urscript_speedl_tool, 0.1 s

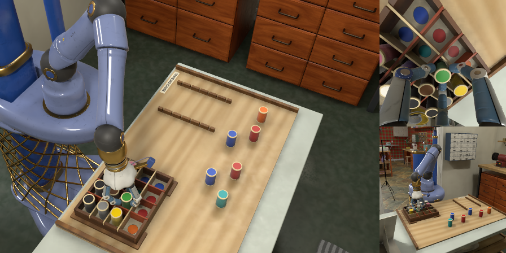R -116 1108 687, 14 99 -8, -17 -6 -98, 33, tips 0 -25 146, 20 12 146, -22 12 146. Base. Camera 1172, 4 75 66, 100 -6 0

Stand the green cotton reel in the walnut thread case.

speedl(in_tool([0.000, 0.000, 0.000, 0.00, 0.00, 0.00]), a=5)
rq_move(187)
set_thumb([0.000, 0.000, 0.000])
set_index([0.000, 0.000, 0.000])
set_middle([0.000, 0.000, 0.000])
set_base([0.000, 0.000, 0.00])
